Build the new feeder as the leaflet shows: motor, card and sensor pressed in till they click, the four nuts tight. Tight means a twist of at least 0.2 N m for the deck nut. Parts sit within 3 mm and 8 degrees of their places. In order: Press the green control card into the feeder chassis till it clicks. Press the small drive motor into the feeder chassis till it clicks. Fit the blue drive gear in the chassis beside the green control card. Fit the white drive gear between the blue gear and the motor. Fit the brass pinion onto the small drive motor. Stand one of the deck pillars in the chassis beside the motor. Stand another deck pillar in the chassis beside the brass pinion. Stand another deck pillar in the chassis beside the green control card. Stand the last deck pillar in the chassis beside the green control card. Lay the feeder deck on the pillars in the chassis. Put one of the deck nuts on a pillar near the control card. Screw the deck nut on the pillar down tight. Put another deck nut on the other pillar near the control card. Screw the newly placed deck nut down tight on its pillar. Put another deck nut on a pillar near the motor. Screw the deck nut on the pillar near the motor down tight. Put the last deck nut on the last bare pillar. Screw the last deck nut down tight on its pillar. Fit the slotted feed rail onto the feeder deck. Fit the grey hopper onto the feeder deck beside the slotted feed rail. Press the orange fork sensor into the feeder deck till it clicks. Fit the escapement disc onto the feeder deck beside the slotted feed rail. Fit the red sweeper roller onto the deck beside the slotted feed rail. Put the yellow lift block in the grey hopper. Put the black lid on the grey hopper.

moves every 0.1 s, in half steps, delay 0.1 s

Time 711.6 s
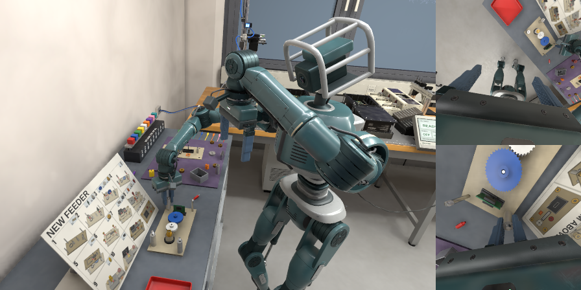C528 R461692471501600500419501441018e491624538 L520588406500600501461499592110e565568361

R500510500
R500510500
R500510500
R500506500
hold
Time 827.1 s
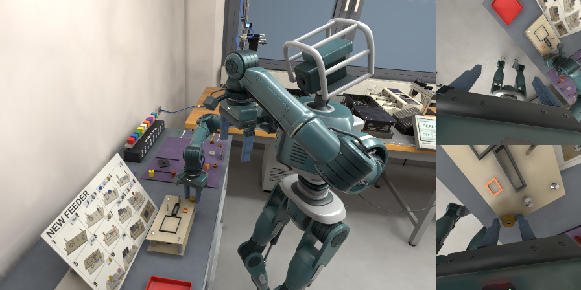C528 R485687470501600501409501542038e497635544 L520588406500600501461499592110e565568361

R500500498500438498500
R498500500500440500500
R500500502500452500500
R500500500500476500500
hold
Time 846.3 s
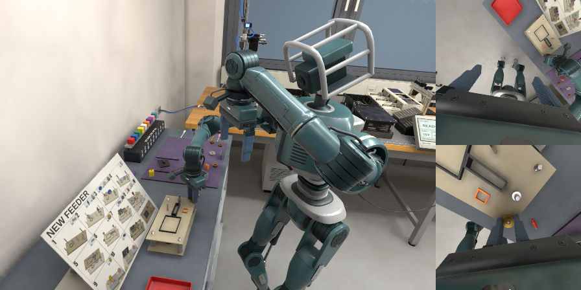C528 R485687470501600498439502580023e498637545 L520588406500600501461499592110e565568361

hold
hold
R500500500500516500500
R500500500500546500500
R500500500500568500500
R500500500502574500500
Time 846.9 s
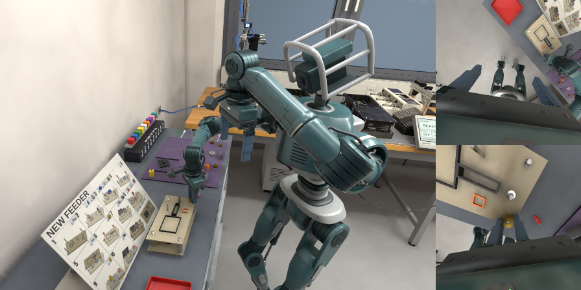C528 R485687470501600498459502591023e499638545 L520588406500600501461499592110e565568361

R500500500502574500500
R500500500500574500500
R500500500500574500500
R500500500500574498500
R500500500500574498500
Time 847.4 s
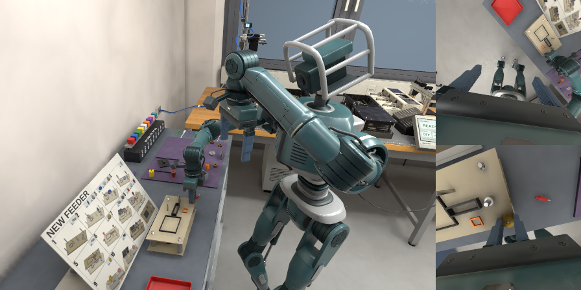C528 R485687470500600498527502596023e500642544 L520588406500600501461499592110e565568361

R500500500500574500500
R500500500500574500500
R500500500502574500500
R500500500502574500500
R500500500500574498500
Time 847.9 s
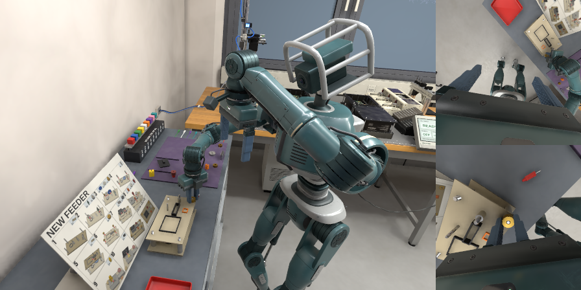C528 R485687471499600499582501557023e503646542 L520588406500600501461499592110e565568361

R500500500500576498500
R500500500500558500500
R500500500500530500500
hold
hold
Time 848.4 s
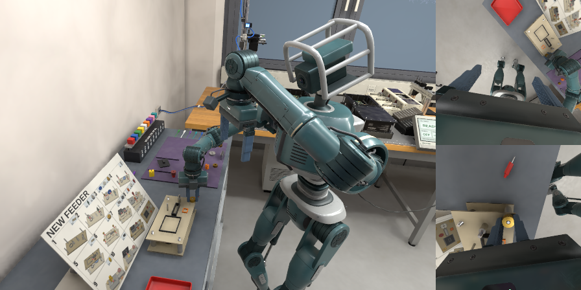C528 R485688471499600499599501512023e505650541 L520588406500600501461499592110e565568361

R500500500500500500515
R500500500500500500513
hold
hold
hold
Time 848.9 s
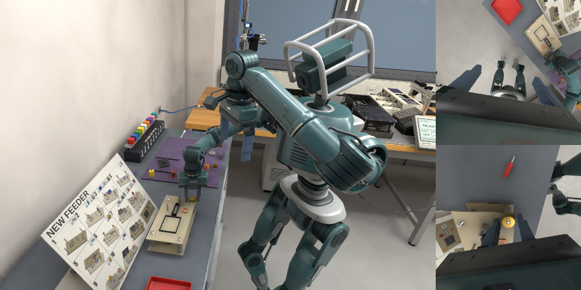C528 R485688471499600499599501512036e505650541 L520588406500600501461499592110e565568361

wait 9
R500500500500486500500
R500500500500462500500
R500500500500444500500
R500500500500438500500
R500500500500436500500
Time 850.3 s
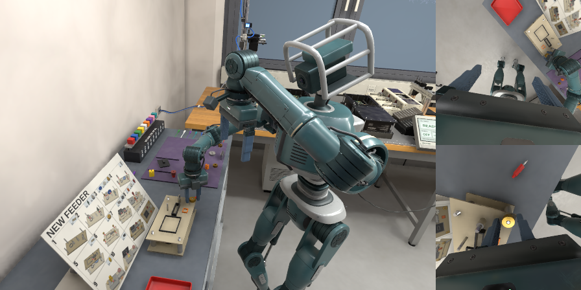C528 R485688471499600499591501541036e504648542 L520588406500600501461499592110e565568361

R500500500498438500500
R498500500498438500500
R500500500500438500500
R500498500500438500500
R500500502500440500500
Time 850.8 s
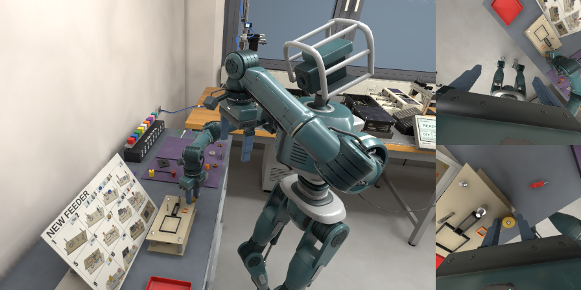C528 R484688470500600498553502585036e502644543 L520588406500600501461499592110e565568361

R498500500500438502500
R500500500498438500500
R502500500498438500500
R500500500500438500500
R500500500500438500500
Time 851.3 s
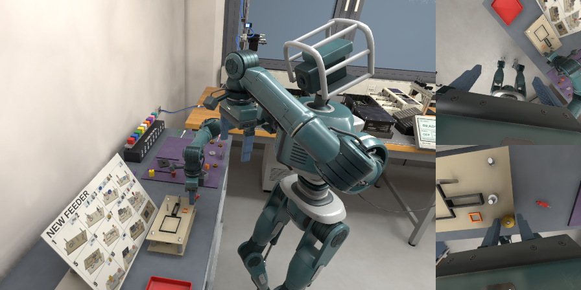C528 R485688470501600498498502600036e500641544 L520588406500600501461499592110e565568361

R500500500500440500500
R500498500500438500500
R500500500500438500500
R500500498498438500500
R500500500498438500500
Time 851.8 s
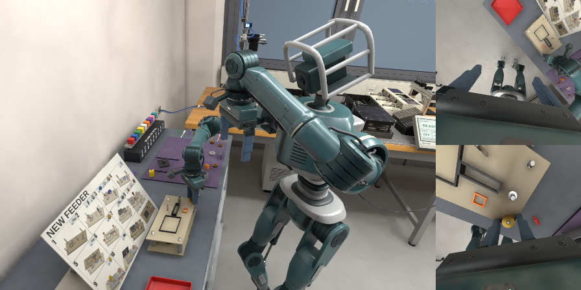C528 R485688470502600498444502583036e498638544 L520588406500600501461499592110e565568361

R500500500500438500500
R500500500500438500500
R500500500500438500500
R500500502500438502500
R500500500498440500500
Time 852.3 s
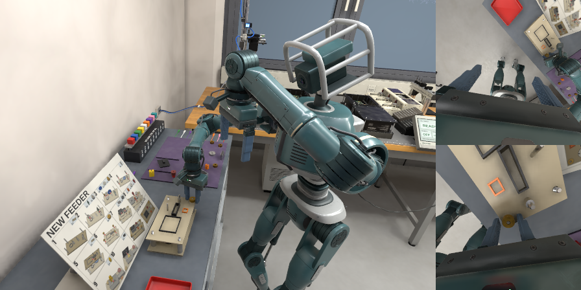C528 R485688469502600499407502537036e497635545 L520588406500600501461499592110e565568361

R500500500498440500500
R500500500500438500500
R500500500500452500500
R500500500500476500500
hold
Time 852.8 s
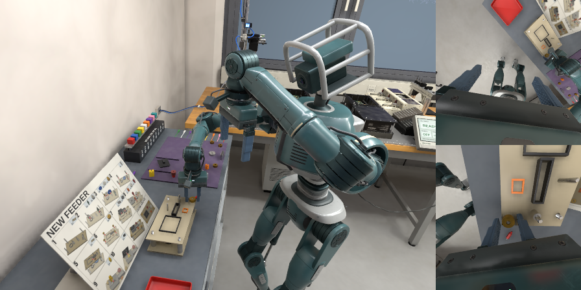C528 R486688470502600500401502489036e496633545 L520588406500600501461499592110e565568361

hold
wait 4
R500500500500500500495
hold
R500500500500500500495
R500500500500500500495
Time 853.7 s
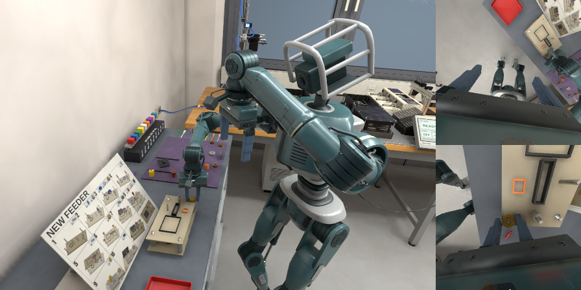C528 R486688470502600500401502488030e496633545 L520588406500600501461499592110e565568361

hold
R500500500500500500495
hold
R500500500500500500495
hold
R500500500500500500495
R500500500500500500504
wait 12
R500500500500518500500
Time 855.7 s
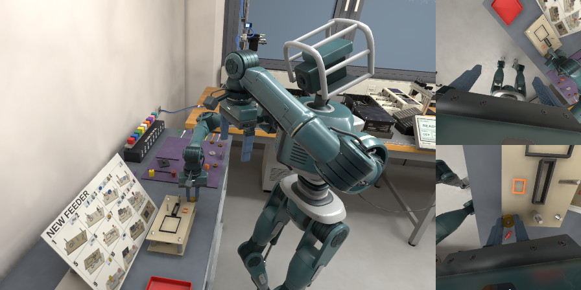C528 R486688470502600500401502488023e496633545 L520588406500600501461499592110e565568361

R500500500500550500500
R500500500500574500500
R500500500500580500500
R500500500500580500500
R500500500500580498500
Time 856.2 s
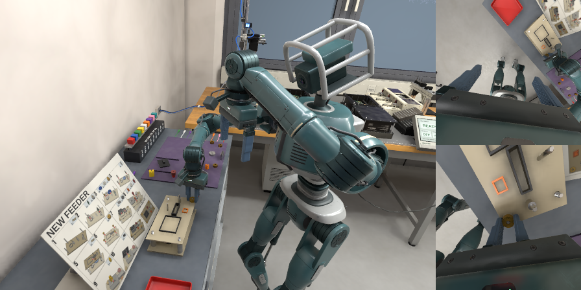C528 R485688470502600499408502540023e497635545 L520588406500600501461499592110e565568361

R500500500502570498500
R500500500502550500504
R500500500500534500500
R500500500500528500500
R500500500500526500500
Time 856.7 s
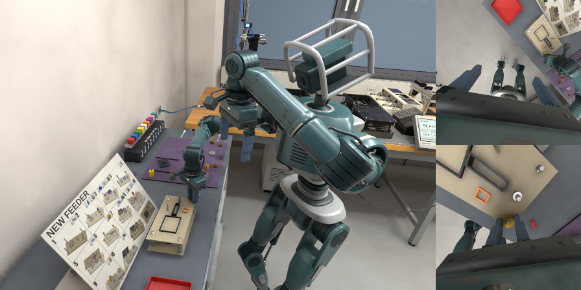C528 R485688470502600498439502579025e498637545 L520588406500600501461499592110e565568361

R500500500500526500500
R500500500500526500500
R500500500500526500500
R500500500500526500500
R500500500500538500500
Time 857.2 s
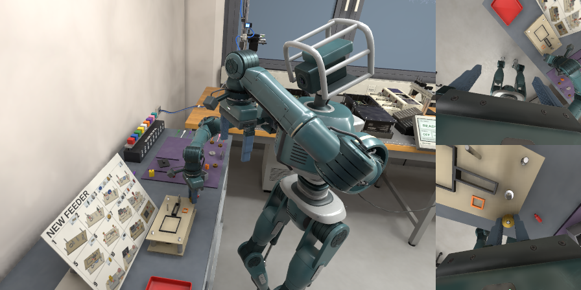C528 R485688470501600498460502591024e499639544 L520588406500600501461499592110e565568361

R500500500500560500504
R500500500500574498500
R500500500500568498504
R500500500500550500504
R500500500500534500500
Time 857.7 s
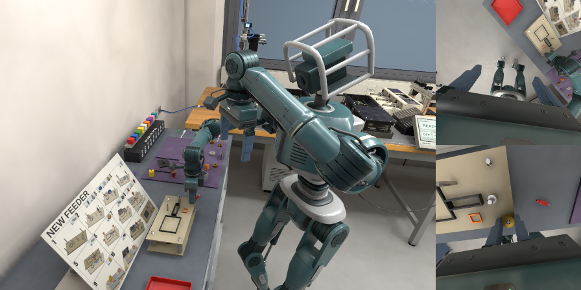C528 R485687470501600498512502599025e500641544 L520588406500600501461499592110e565568361

R500500500500528500500
R498500500500526500500
R500500500500526500500
R500500500500526500500
R500502500500526500504
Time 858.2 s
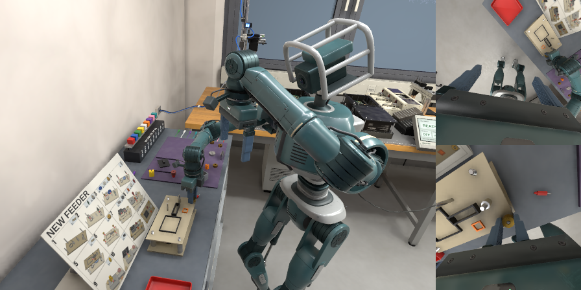C528 R484687470500600498536502593024e501643544 L520588406500600501461499592110e565568361

R500502500500526500500
R500500500500538500500
R500500500500560500500
R500500500500576500500
R500500500500570500504
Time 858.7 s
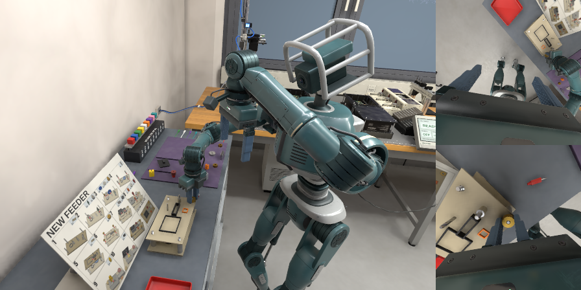C528 R485687471499600498571502571025e502645543 L520588406500600501461499592110e565568361

R500500500500548500500
R500500500500532500500
R500500500500526500500
R500500500500526498500
R500500500500526498504
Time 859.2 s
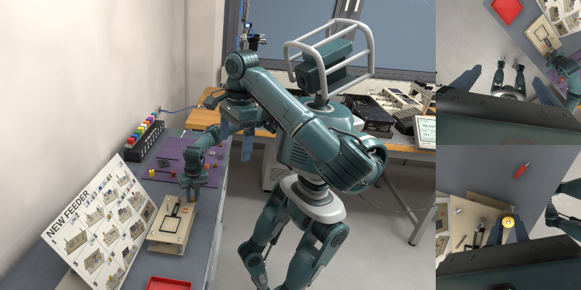C528 R485687471499600498593502538024e504648542 L520588406500600501461499592110e565568361

R500500500500526500500
R500502500502526500500
R500502500502528500500
R500500500500522500500
hold
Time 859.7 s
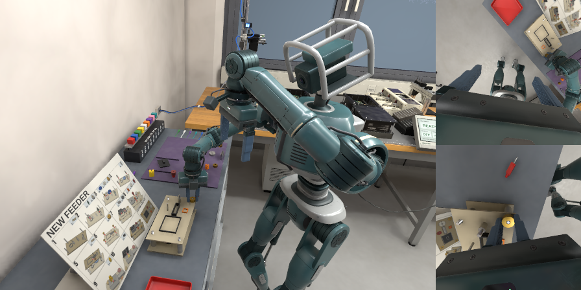C528 R485688471499600499599501515024e505650541 L520588406500600501461499592110e565568361

hold
R500500500500500500514
R500500500500500500512
hold
hold
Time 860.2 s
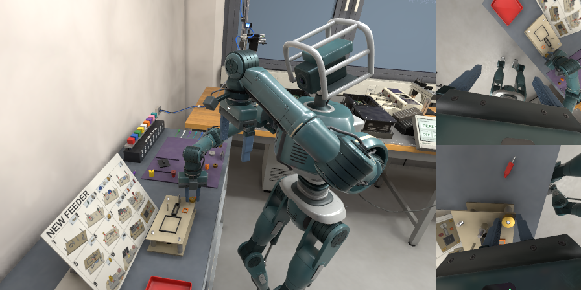C528 R485688471499600499599501513036e505650541 L520588406500600501461499592110e565568361

hold
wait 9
R500500500500486500500
R500500500500462500500
R500500500500444500500
R500500500500438500500
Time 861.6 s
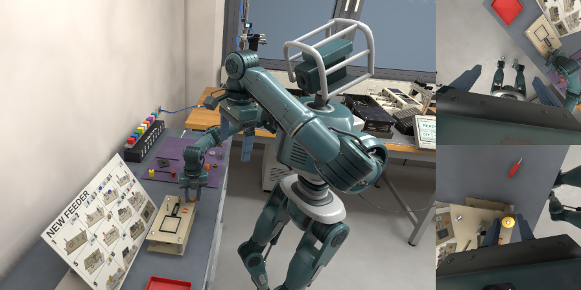C528 R485688471499600499595501531036e505649541 L520588406500600501461499592110e565568361

R500500500500438500500
R500500500498438500500
R500500500498438500500
R500500502500438500500
R498498500500438500500
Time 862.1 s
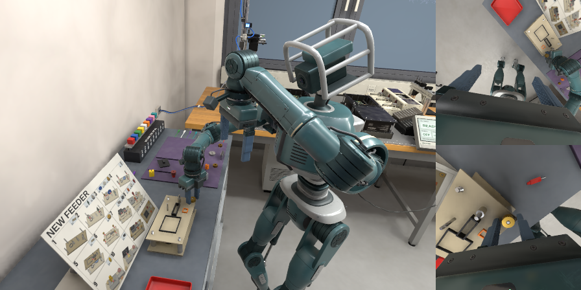C528 R485688471500600498562502578036e502645543 L520588406500600501461499592110e565568361

R498500500500438500500
R500500500500438502500
R502500500498438500500
R502500500498438500500
R500500500500440500500
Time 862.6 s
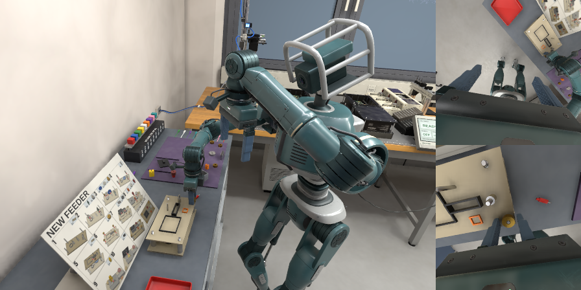C528 R485688470501600497509502600036e500642544 L520588406500600501461499592110e565568361

R500500500500438500500
R500500500500438500500
R498498500500438500500
R498500500500438500500
R500500500498438500500
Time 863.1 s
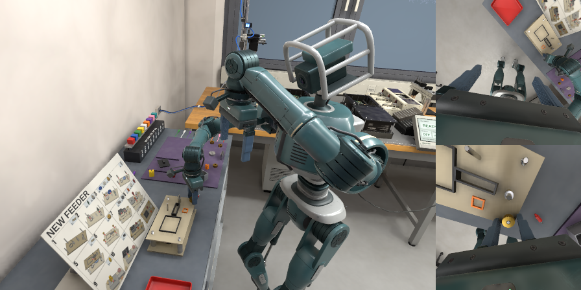C528 R485687470502600499453502588036e499639544 L520588406500600501461499592110e565568361

R502500500498438500500
R502500500500438500500
R500500500500438502500
R500500500500438500500
R500500502500438500500
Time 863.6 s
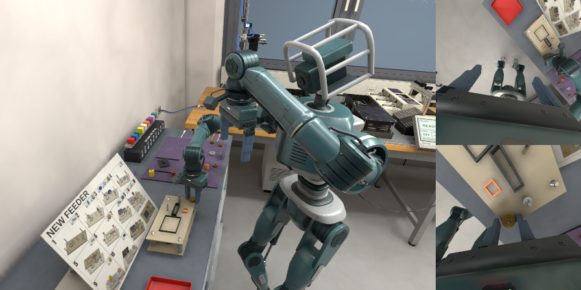C528 R485688469502600499412502547036e497636545 L520588406500600501461499592110e565568361

R498500502500438500500
R498500500498438500500
R500500498498440500500
R500500498500452500500
R500500500
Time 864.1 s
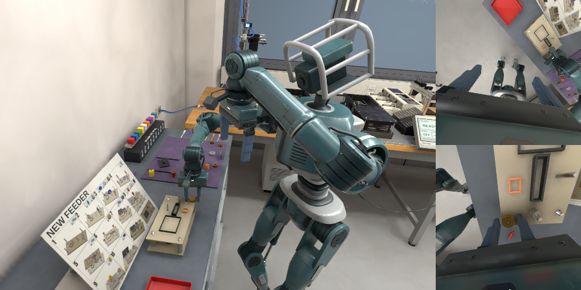C528 R486688470502600500400502497036e496633545 L520588406500600501461499592110e565568361

hold
R500500502500500500500
hold
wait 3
R500500500500500500495
hold
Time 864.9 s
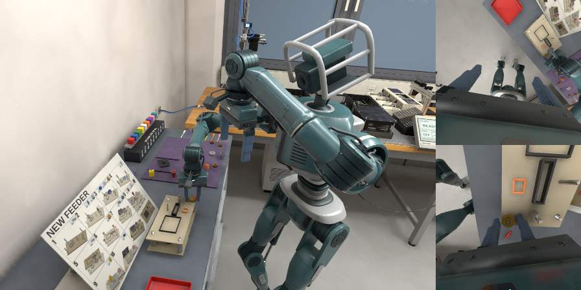C528 R486687470502600500401502487036e496633545 L520588406500600501461499592110e565568361

hold
R500500500500500500495
hold
R500500500500500500495
hold
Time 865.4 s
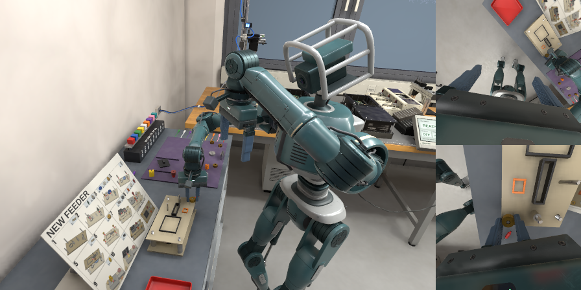C528 R486687470502600500401502487026e496633545 L520588406500600501461499592110e565568361

hold
R500500500500500500495
R500500500500500500495
R500500500500500500504
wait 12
R500500500500518500500
R500500500500550500500
R502500500500574500500
R502500498500580500504
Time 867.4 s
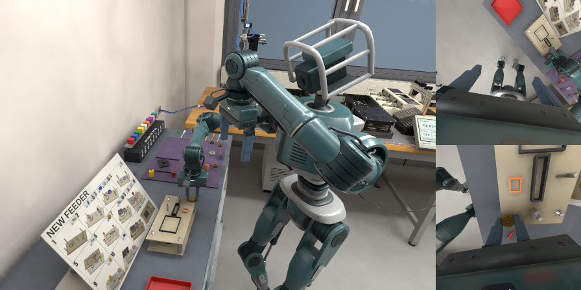C528 R486687470502600500400502503025e496633545 L520588406500600501461499592110e565568361

R502500498500580498500
R502500500502582498500
R502500502502580500504
R500500500500582500504
R500500498500580498500
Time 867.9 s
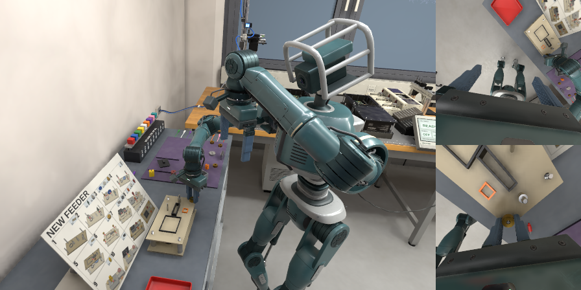C528 R485687470501600499429502570025e498637545 L520588406500600501461499592110e565568361

R500500498500568498500
R500500500500548500500
R500500500500532500500
R502500500500528500504
R500500500500528500500
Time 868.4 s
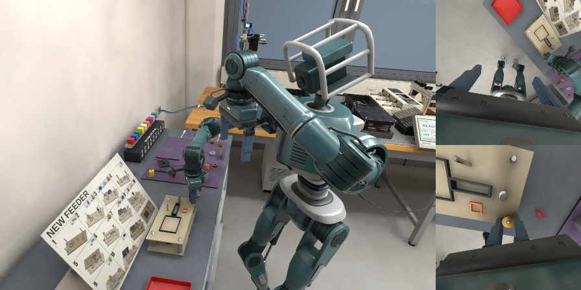C528 R485687470501600498475502597024e499640544 L520588406500600501461499592110e565568361

R500500500500528500504
R500500500500528500500
R500500500500526500500
R500500500500526500504
R500500500500490500500
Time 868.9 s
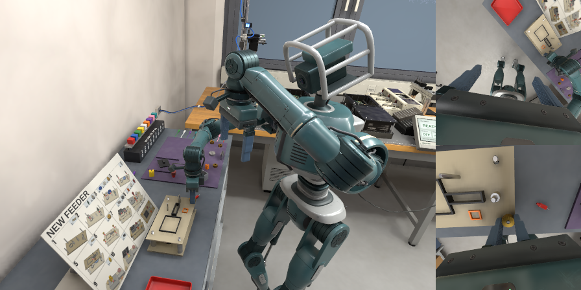C528 R485687470501600498500502600025e500641544 L520588406500600501461499592110e565568361

hold
hold
hold
hold
R500500500500500500514
R500500500500500500512
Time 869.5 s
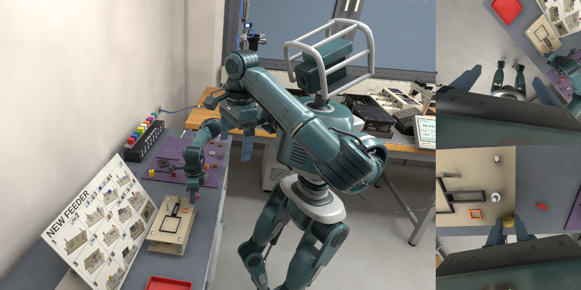C528 R485687470501600498495502600024e500641544 L520588406500600501461499592110e565568361

hold
hold
hold
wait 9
R500500500500486500500
R500500500500462500500
